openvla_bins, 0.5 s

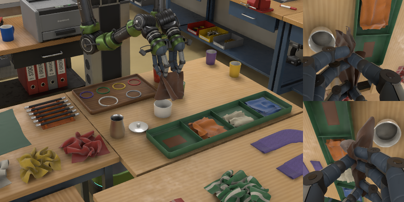R 54 -116 1734, 23 94 25, -46 -13 88, 0, tips 0 -6 145, 12 9 145, -12 7 147. L 118 -133 1767, 10 98 19, 49 12 -86, 0, tips 0 0 144, 12 -14 144, -12 -10 149. Base. Camera 1003, 1 -86 -50

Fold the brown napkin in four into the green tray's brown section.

128 142 136 128 128 128 0 128 128 128 128 128 128 128 128 128 127 142 136 128 128 128 0 128 128 128 128 128 128 128 128 128 128 128 128
